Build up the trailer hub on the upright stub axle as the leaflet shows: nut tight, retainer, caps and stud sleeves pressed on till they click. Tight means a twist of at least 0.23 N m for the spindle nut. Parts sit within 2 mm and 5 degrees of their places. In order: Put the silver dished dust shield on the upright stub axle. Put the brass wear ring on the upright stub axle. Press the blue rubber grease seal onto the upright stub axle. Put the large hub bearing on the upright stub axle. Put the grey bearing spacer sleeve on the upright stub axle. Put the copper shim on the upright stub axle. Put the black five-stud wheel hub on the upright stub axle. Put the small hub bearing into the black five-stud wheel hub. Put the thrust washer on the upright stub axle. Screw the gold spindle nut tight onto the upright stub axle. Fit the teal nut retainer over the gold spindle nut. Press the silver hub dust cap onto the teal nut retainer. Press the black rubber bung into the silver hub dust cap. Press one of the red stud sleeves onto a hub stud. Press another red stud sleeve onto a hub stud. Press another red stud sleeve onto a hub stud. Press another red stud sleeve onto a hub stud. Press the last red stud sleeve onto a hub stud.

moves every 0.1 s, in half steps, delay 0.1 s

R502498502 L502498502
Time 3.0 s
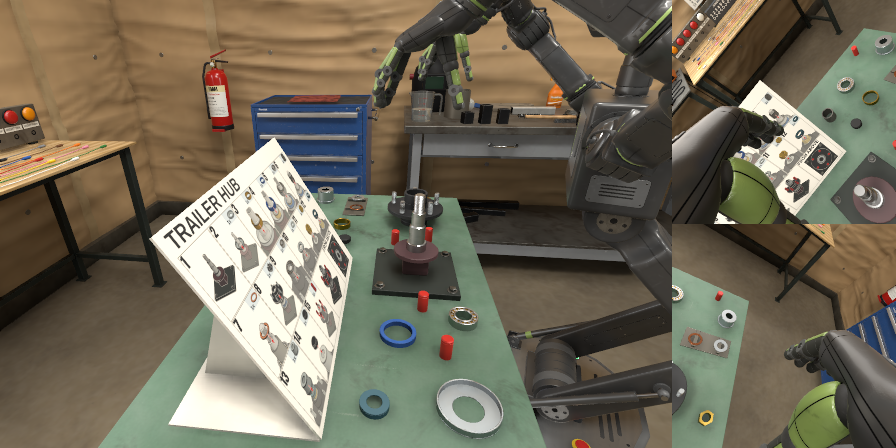C526 R568520501499600500411499546096t515488623i521606624m504606625r487607622l472604602e635494550 L535521405500600500589500454096t515512623i521394624m504394625r487393622l472396602e610514361

B500502501
B501508504
B502515508
B502523511
B502530515
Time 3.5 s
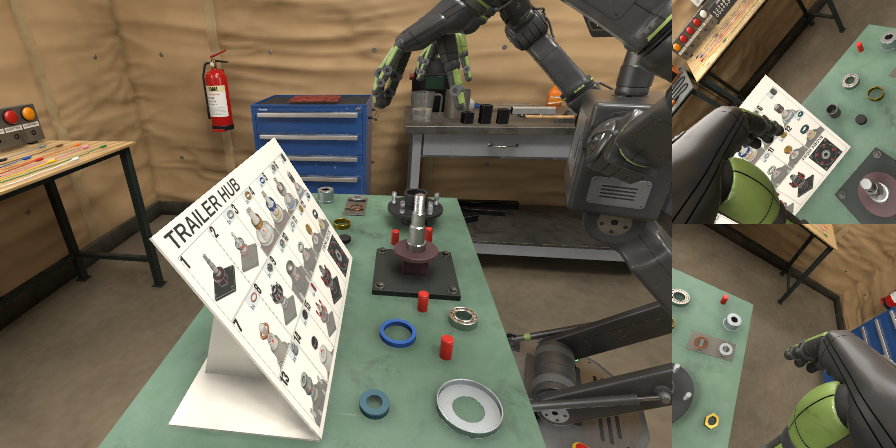C526 R564520494499600500410500544096t515488623i521606624m504606625r487607622l472604602e630494544 L533521398500600499590500456096t515512623i521394624m504394625r487393622l472396602e609514355

B503537518
B504542521
B504547523
B504551525
B504554526
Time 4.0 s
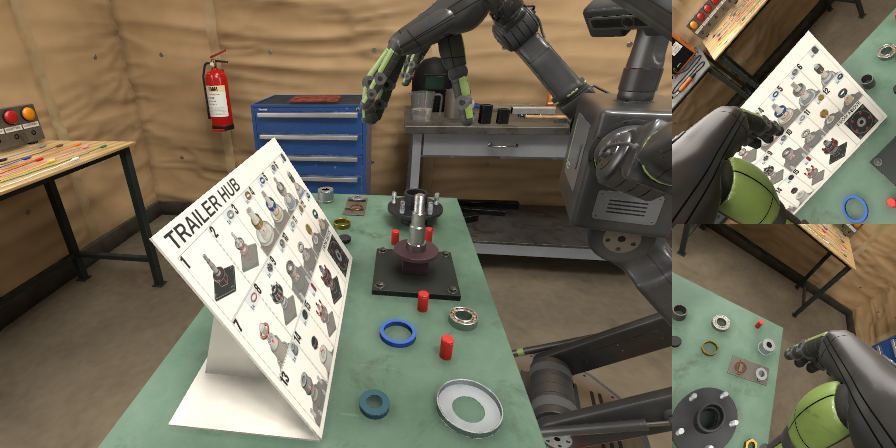C526 R550521464500600500407500536096t515488623i521606624m504606625r487607622l472604602e612494519 L527521365500600500593500463096t515512623i521394624m504394625r487393622l472396602e606514329

B504556528
B504557528
B504557528
B504556527
B504553527
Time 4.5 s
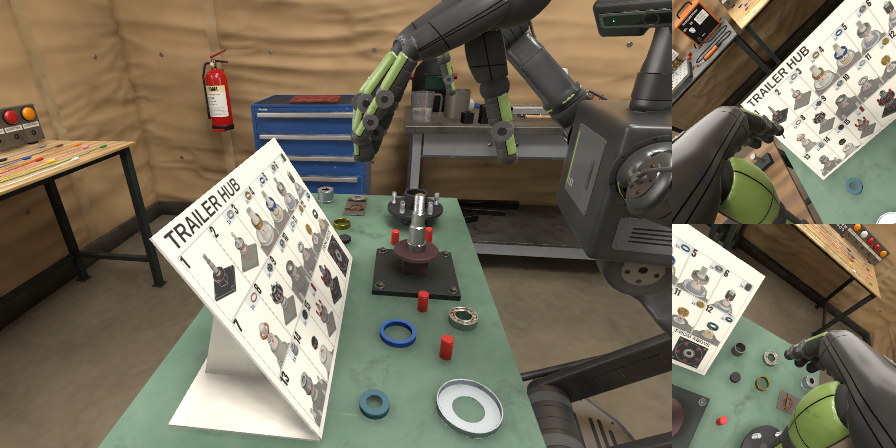C526 R536520424500600500404500526096t515488623i521606624m504606625r487607622l472604602e592494486 L523522323500600500596500474096t515512623i521394624m504394625r487393622l472396602e607514296

B504550525
B504546523
B503541520
B503535517
B503528514
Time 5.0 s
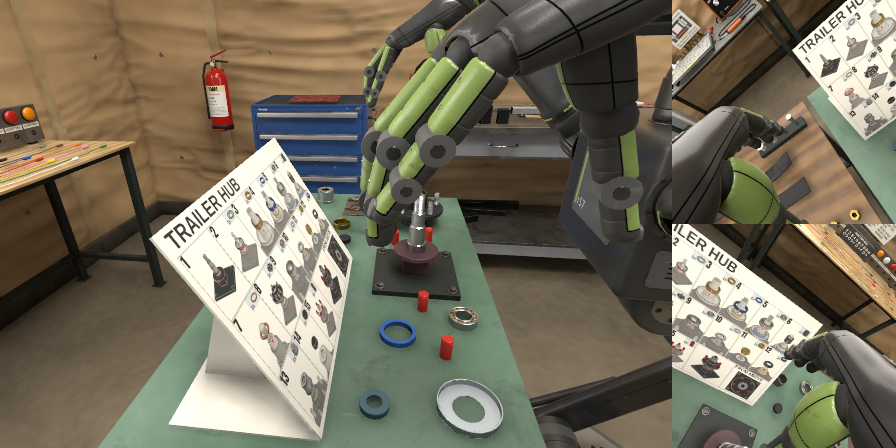C526 R528520392500600500402500518096t515488623i521606624m504606625r487607622l472604602e579494459 L524522290500600500598500482096t515512623i521394624m504394625r487393622l472396602e609513271

B502521511
B501513507
B501506503
hold
hold
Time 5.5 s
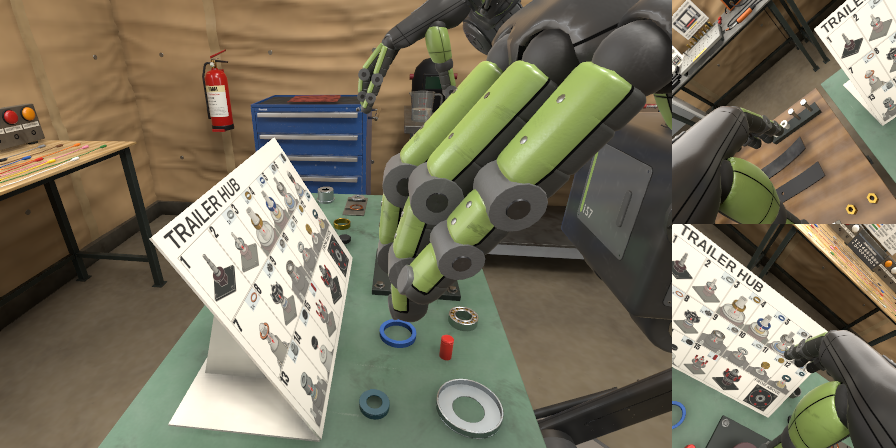C526 R526520383500600500401500516096t515488623i521606624m504606625r487607622l472604602e575494452 L525521282500600500599500484096t515512623i521394624m504394625r487393622l472396602e610513264

hold
hold
hold
R502498502 Li499500500m500504500
Li498500500m500524497r500516501l500505502
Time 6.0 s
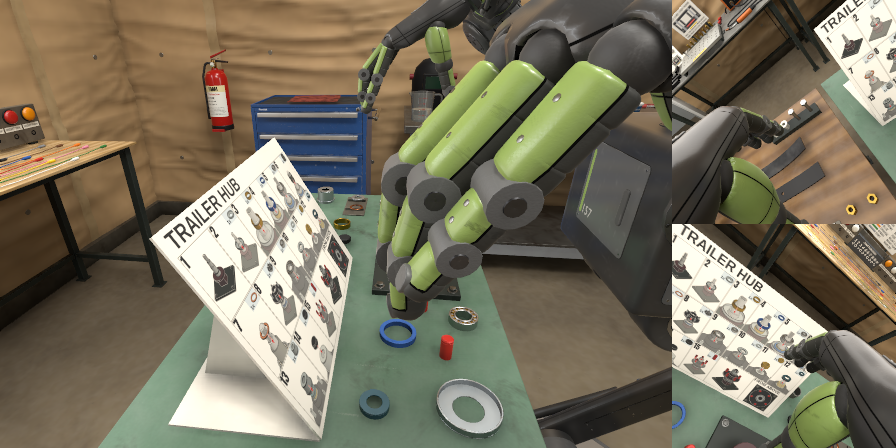C526 R526520383500600500401500516096t515488623i521606624m504606625r487607622l472604602e575494451 L525522281500600500599500484096t515512623i521394624m504395625r487393622l472396602e610514264

L503496506i496500500m501550480r500543492l502529507
Li495500500m502554456r502562465l506558491
Lm502533457r503547448l507558463
Lm501512474l505532455
Ll501507468
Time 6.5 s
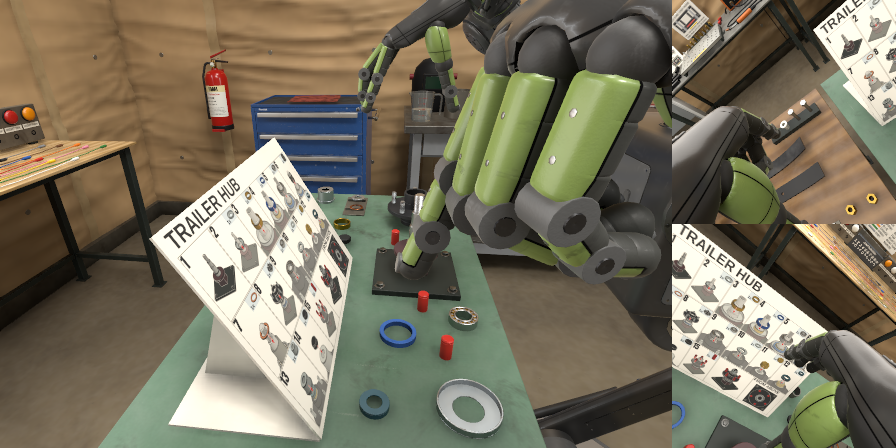C526 R526520383500600500401500516096t515488623i521606624m504606625r487607622l472604602e575494451 L525521282500600500599500484072t515512623i515396624m506455579r490460574l479462573e610514264

Lm500501495l500500490
Lr500499496l500499495
L498500504r500500498l501500498
L495508510500504498500r500500498
L490520521502508498500r500500498l500500499e486512495
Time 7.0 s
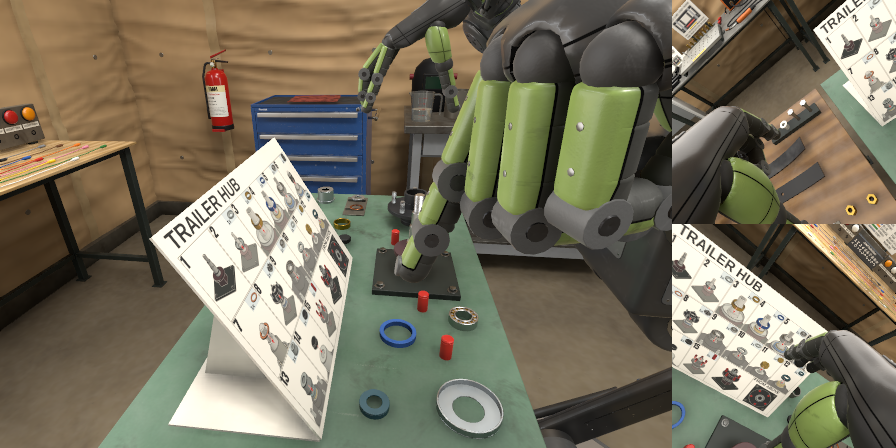C526 R526520383499600500401500516096t515488623i521606624m504606625r487607622l472604602e575494451 L524522283501600500599499483071t515512623i515396624m506456574r490460568l479462560e610514264

L483532532504510498500e477524490
L478544540506512495500e469530489
L478554548507516493500e465534489
L481566554511518493500e465544487
L483572558513518493500e467554487
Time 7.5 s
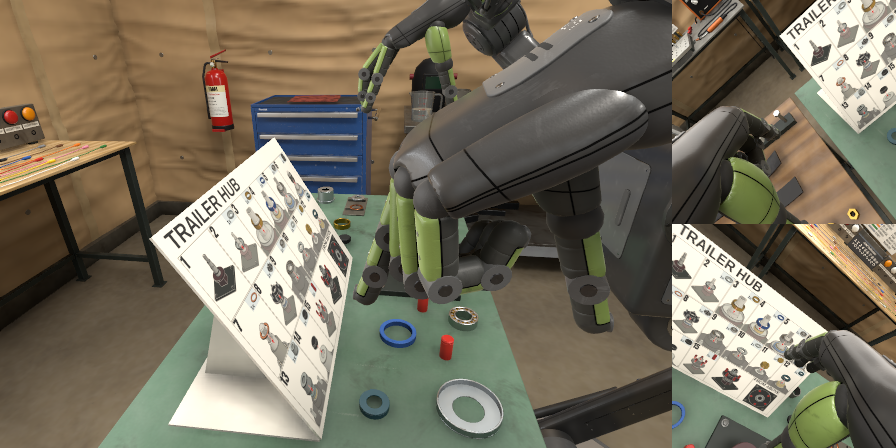C526 R526520383500600500401500516096t515488623i521606624m504606625r487607622l472604602e575494451 L519536294506600506595496470071t515512623i515396624m506456574r490460566l479461559e601522261

L491576557515518493500e469562487
R502498502 L499578556517516492500e477568486
L507578554520514494500e483572487
L514576547522510494500e499578486
L524572540522508494500e507576487
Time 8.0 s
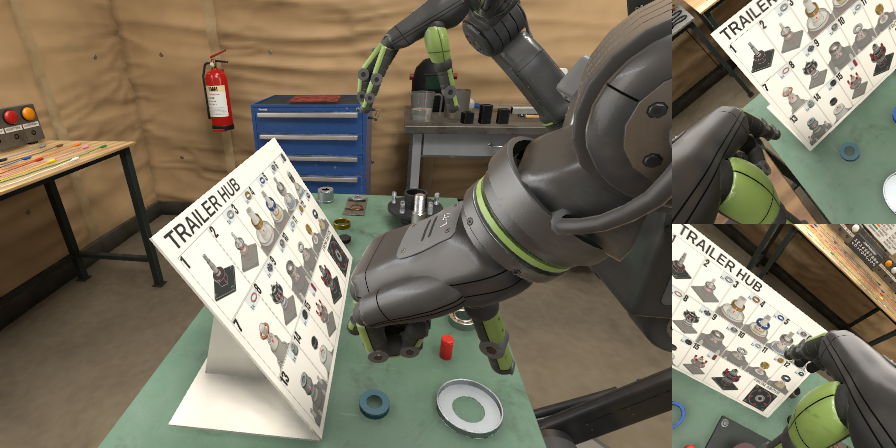C526 R526520383500600500401500516096t515488623i521606624m504606625r487607622l472604602e575494451 L519558309515597520590495456071t515512623i515396624m506456574r490460566l479461559e596540258

L529564534522504496500
L533558527520500496500e525568492
L534550519518498496500e532556495
L535544511516496497500e542548496
L537536507512496497500e542542498
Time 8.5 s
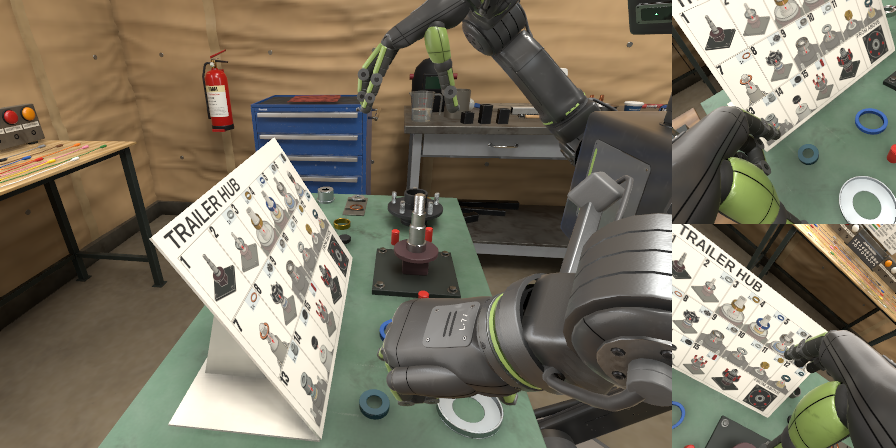C526 R526521383500600500401500516096t515488623i521606624m504606625r487607622l472604602e575494451 L528574316519591537589500455071t515512623i515396624m506456574r490460566l479461559e604557256

L532528503510494497500e538532501
L528522501508494497500e538524501
L524518500506494497500e534516501
L520512498504496500500e528512501
L514506499502498500500e520508500
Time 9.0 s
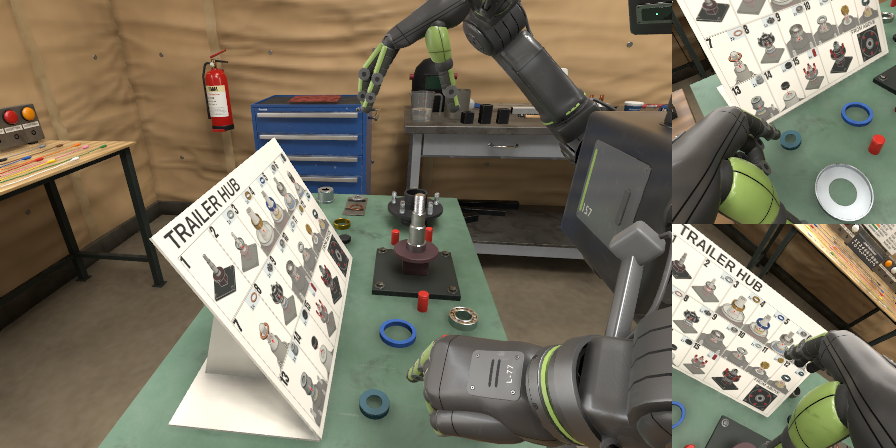C526 R526520383500600500401500516096t515488623i521606624m504606625r487607622l472604602e575494451 L535580316518588544591501460071t515512623i515396624m506456574r490460566l479461559e614563256

L508502501
hold
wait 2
L500498502500498500500
hold
Ri499500500m500490500r500497501 L502498502500500500500
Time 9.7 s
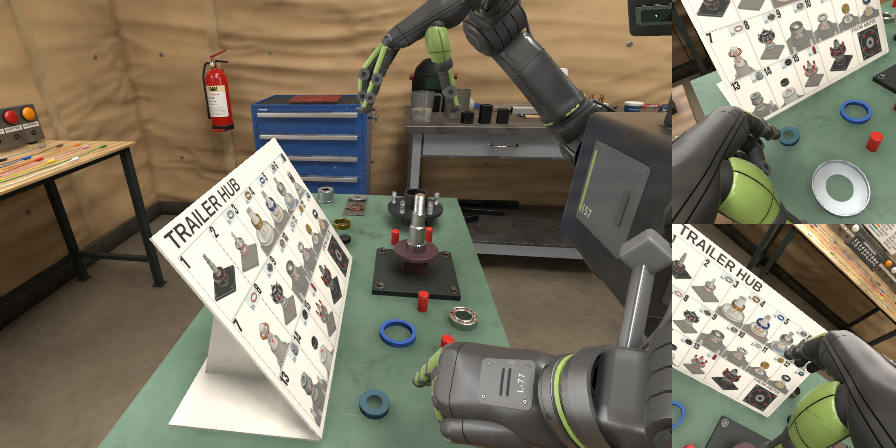C526 R526520383500600500401500516096t515488623i521606624m504606625r487607622l472604602e575494451 L535581316518587545592501461071t515512623i515396624m506456574r490460566l479461559e615563256

Ri497500500m500466493r500476499l501488505
Ri495500500m501445471r501442481l505457504
Ri495500500m502452457r502441455l507438480
Rm502474462r503463450l505451456
Rm501493480l503479459
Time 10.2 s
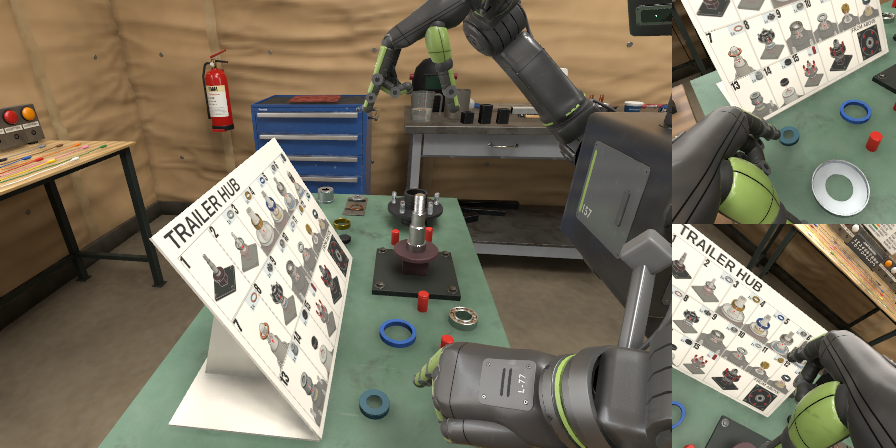C526 R526520383500600500401500516072t515488623i515605624m506545584r489541581l478540584e575494451 L536581316518587545592501460071t515512623i515396624m506456574r490460566l479461559e615563256

Rm501497492r501499489l501498478
Rm500500495l500501492
Rr500500498
Rt500501501i500498501r500501496l500501497 Lt500499500i500501500
R497508514498500500500t500512502i500483502 L505498516t500495501i500505501
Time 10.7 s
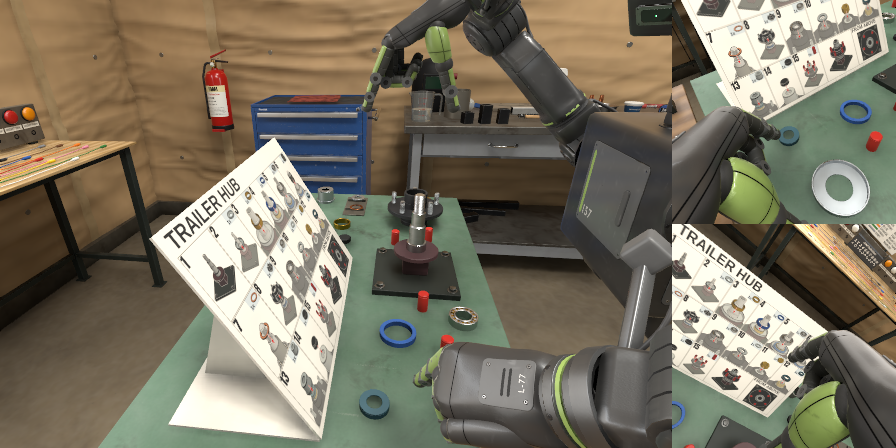C526 R526520383499600500401500516072t515488623i515605624m506544575r490540568l478539560e575494451 L536581316518587545592501460070t515512623i515397625m506456574r490460566l479461559e615563256

R493522535494498501500t500512501 L512500539t500494501e498506500
R487540557490498501500t500513501i500487500 L517510559t500492502i500502501e494508503
R481552574488498501500i500491499 L520526570t500483503i500510502m500500497r500499498l500499498
R477558582486496501500i500496500 L517536557t500494501i500498499m500501500r499500500l501500500
R477562582486496501500t500503498i500495500 L511538531t500488501i500508501m500500498r500500498l501500499
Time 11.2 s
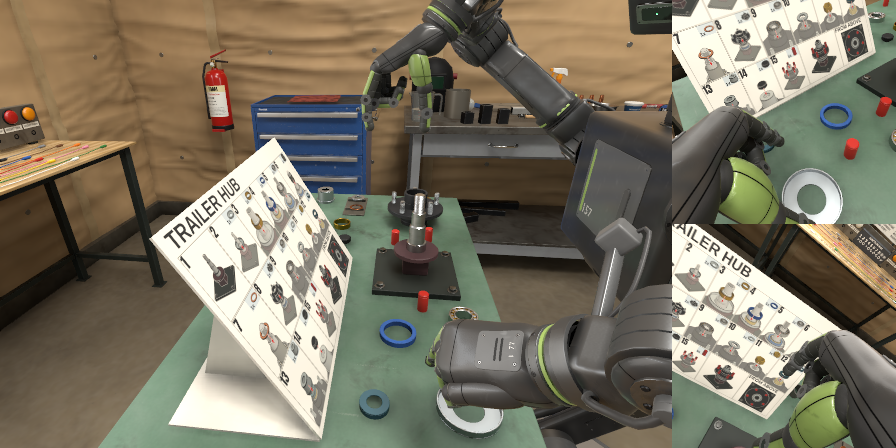C526 R522532399498600490401500513045t515504625i515584625m506544575r490540566l479539559e574503471 L540586330518588545592501460049t515496626i515409628m506456573r490459565l479461558e614564256

R479562580488496501500t500508499i500496500 L505526514t500482500i500516501m500500497r500500497l500500497
R481560580488496501500t500506500i500499500 L502510504t501479500i501517501m500500497l501500497
R479560582486496501500t500509500i501488499m500500498r500500499l500500499 Lt500510499i500484498m500500502r500500502l500500502
R479560582486496501500t500504500i500499500m500499500r499500500l500499500 Lt499507498i499494496m500500504r500500502l500500502
R479560582486496501500t500511499i501489499m500499499r500500499l500500499 Lt499515498i498482496r500500502l500500502
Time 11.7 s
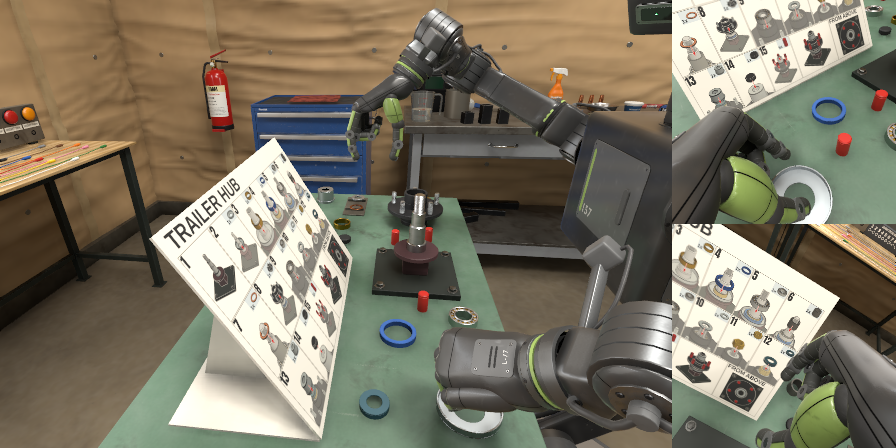C526 R515549420498598478400500509031t515514625i516575625m506544573r490540566l479539559e579520495 L540590331518587545592501460040t515491626i516415628m506456573r490460564l479461558e614564256

R479560582486496501500t500499500i500505500m500500501r500500501l500500501 Lt500514498i500487497r500500502l500500501
R479560582486496501500t500498500
R479560582486496503500 Lr500500501
R477560582486496503500
R477560582486498501500e545546536
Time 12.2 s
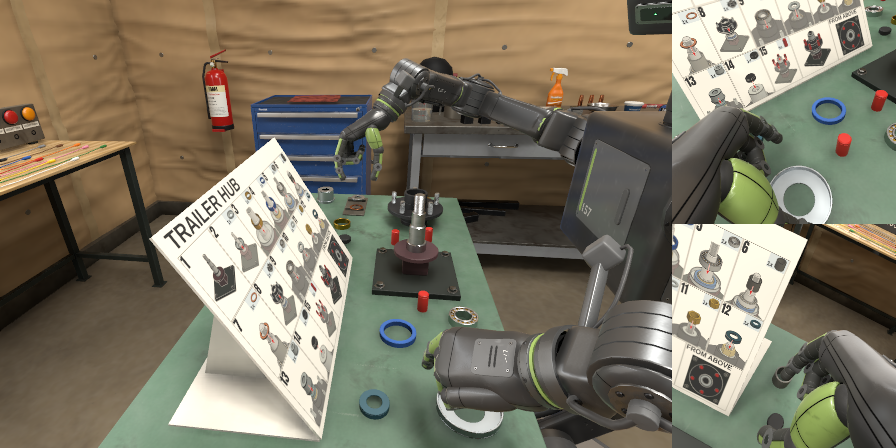C526 R509566442497594465400499505033t515514624i516579625m506544574r490540567l478539560e591538510 L540590331518587545592501460060t515504624i515402625m506456574r490460566l479461559e615564257

R477560582486498501500i499501500e539538527
R479560582486496503500
R479558580486496503500
R479558576486498501500
R485554558490498501500
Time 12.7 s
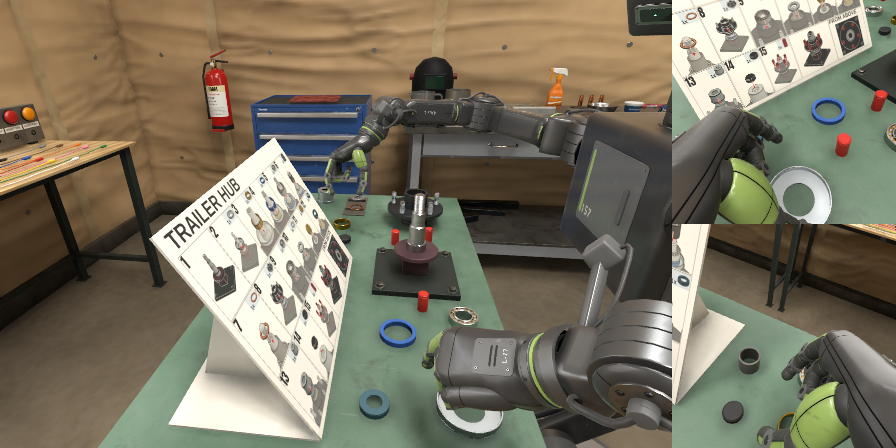C526 R503583464498588453400499502034t515514624i515580625m506544574r490540567l478539560e599548515 L540590331518587545592501460061t515505624i515402625m506456574r490460566l479461559e614565256

R491546535
R497528514
R500510502
hold
hold
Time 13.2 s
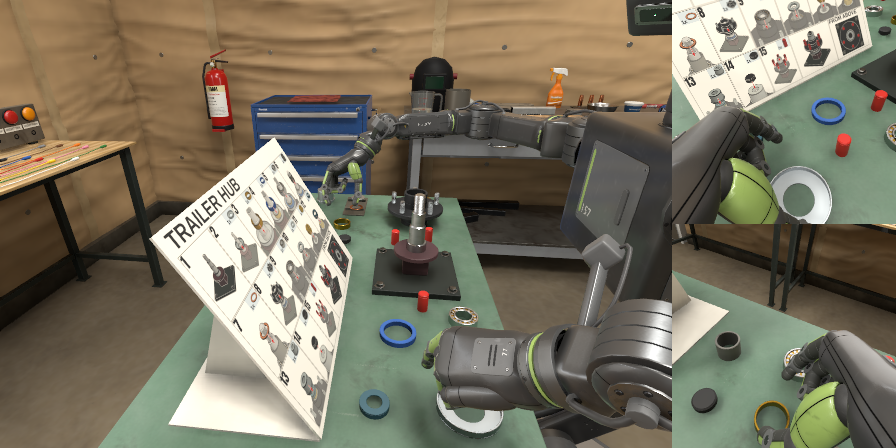C526 R501590469498587452400498502034t515514624i515580625m506544574r490540567l478539560e600552516 L540590331518587545592501460061t515505624i515402625m506456574r490460566l479461559e614565256

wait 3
R502496500
hold
hold
L502500502
L504514502
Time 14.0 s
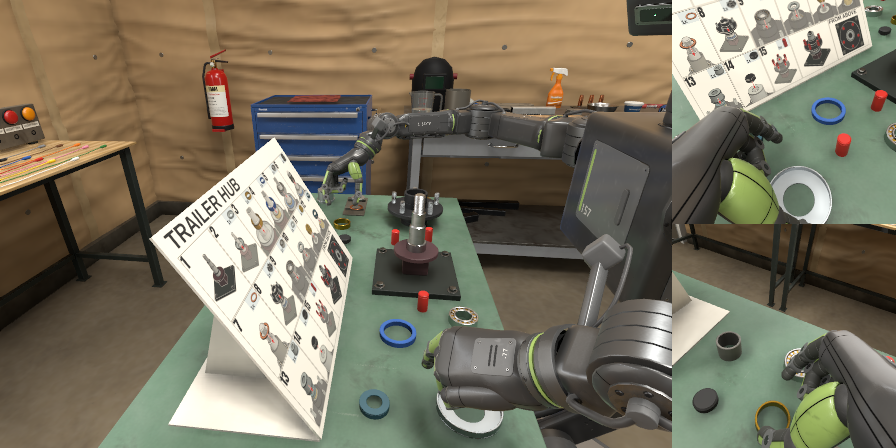C526 R502590468498588452400498502034t515514624i515580625m506544574r490540567l478539560e600551516 L540590331518587545592501460061t515505624i515402625m506456574r490460566l479461559e614565256

L504532502
L504544502e509520505
L504548502e512526505
L504540502
L502528500
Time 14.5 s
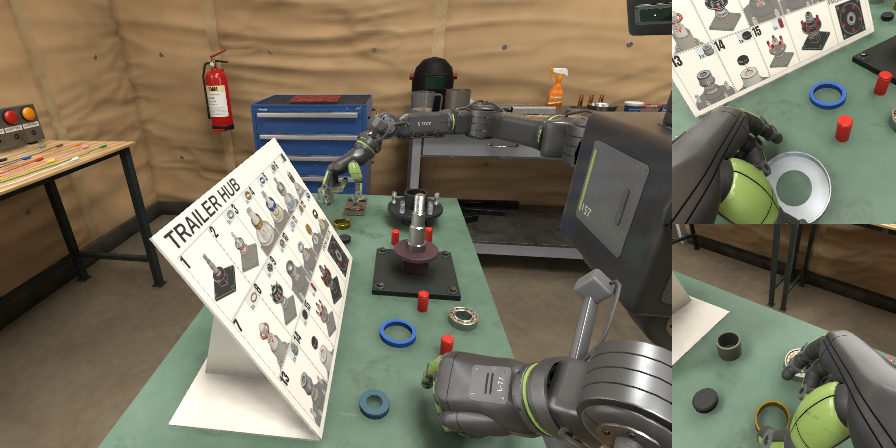C526 R502590468498588452400498502034t515514624i515580625m506544574r490540567l478539560e600551516 L541601332518587545592501460061t515505624i515402625m506456574r490460566l479461559e617569257

L502514500
hold
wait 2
L500500500
L500504500
L500506500
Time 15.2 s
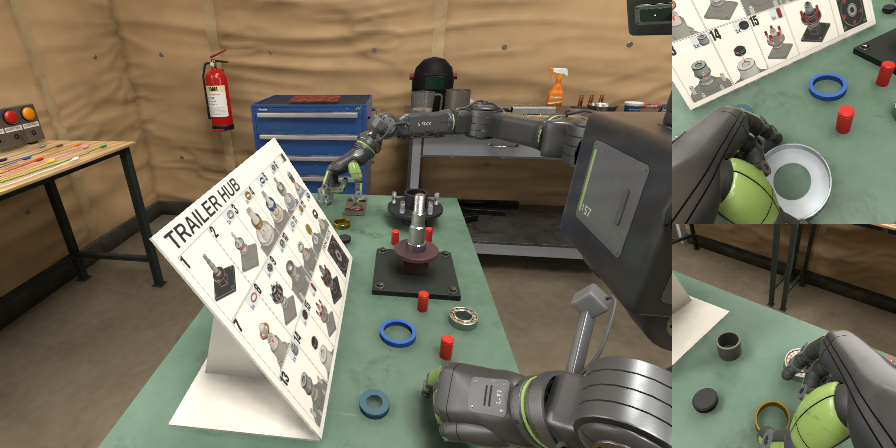C526 R502590468498588452400498502034t515514624i515580625m506544574r490540567l478539560e600551516 L541603332518587545592501460061t515505624i515402625m506456574r490460566l479461559e617569257

L502498500
hold
hold
hold
hold
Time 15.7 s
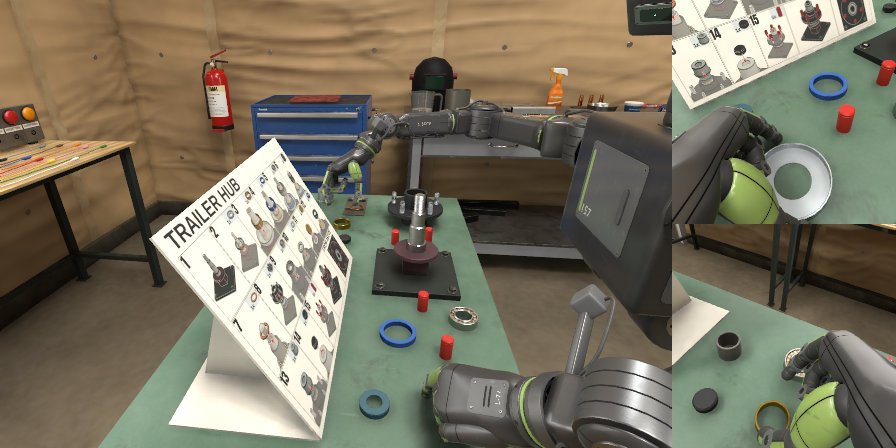C526 R502590468498588452400498502034t515514624i515580625m506544574r490540567l478539560e600551516 L541603331518587545592501460061t515505624i515402625m506456574r490460566l479461559e617569258

L500498502
Lt499493500i499505500
hold
Li500505500
Lt499498500i500504500
Lt499497500i501500500
Lt500492501i500504501m500500499r500500499
Lt500487501i500508501m500500497r500500497l500499498
Lt500485501i500512501l501500497
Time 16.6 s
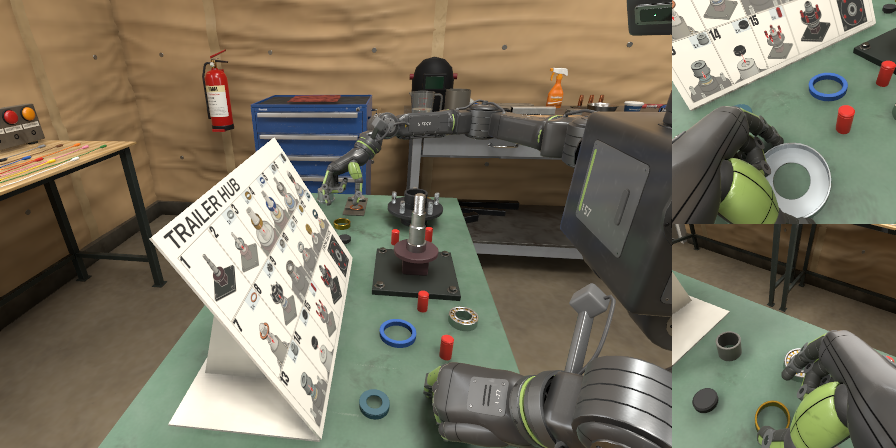C526 R502590468498588452400498502034t515514624i515580625m506544574r490540567l478539560e600551516 L541603332518587545592501460052t516499624i515407626m506456574r490460566l479461559e617569257

L500492502m500500497r500500497l501499497
L500476504i501512500m500500497r500500497l501499498
L499458516t500488500m500500497r500500497l500500498
L499444538m500500497r500500497l500500498
L497436560
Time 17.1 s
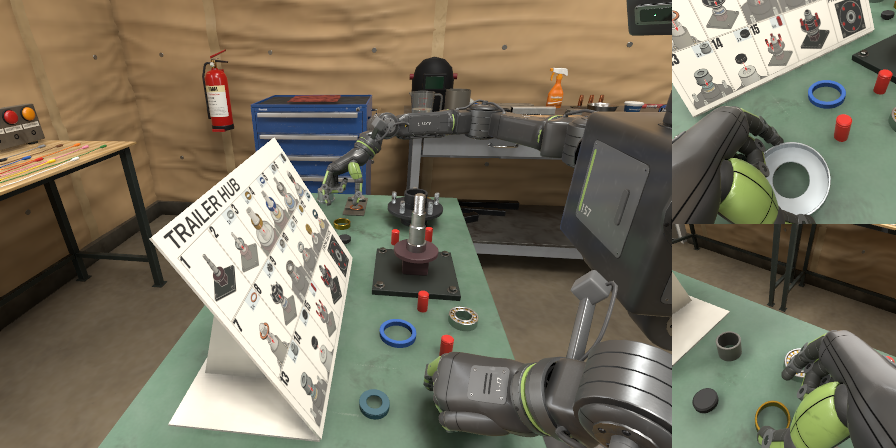C526 R502590468498588452400498502034t515514624i515580625m506544574r490540567l478539560e600551516 L541597334518587545592501461050t515497624i515408625m506456569r490460561l479460555e613566257

L497436575i500512501m500500497r500499497l500499498
L497436583
L498438585t501488500m500500497l500499498
L498438585m500499497r499499498l500499498
L498438585502500502500e425396537
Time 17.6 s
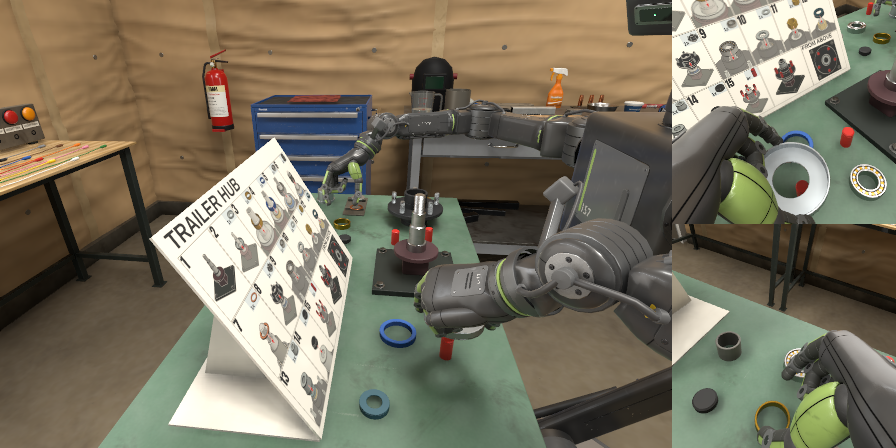C526 R501590468498588452400499502034t515514624i515580625m506544574r490540567l478539560e600551516 L540580355519588544592501460050t515497624i515407625m506456564r490459558l478459552e591540259

L498436585e432400548
L498436585r500498499e437404558
L498438585e446410565
L498442587e452416573
L498446589e457424578
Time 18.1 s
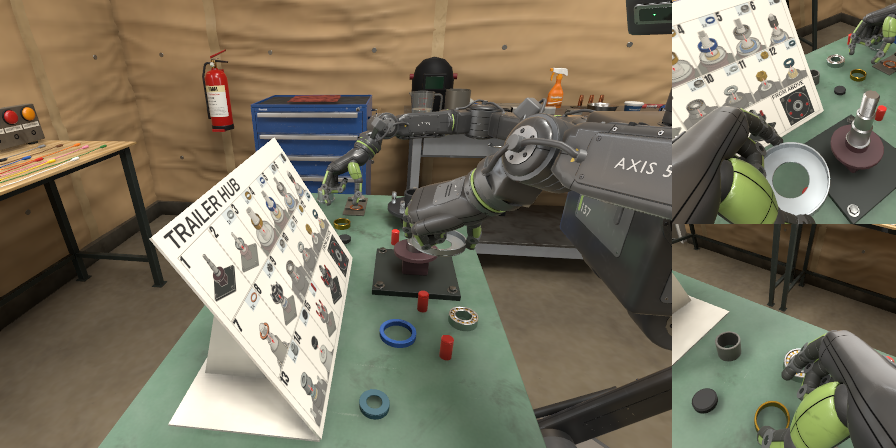C526 R501590469498588452400499502034t515514624i515580625m506544574r490540567l478539560e600551516 L539564379518588544592501460051t515497624i514407625m506455563r490457556l478458551e574513277

L498454593
L496468593
L496482589e459464584
L499494574e456490568
L498502550e462506546
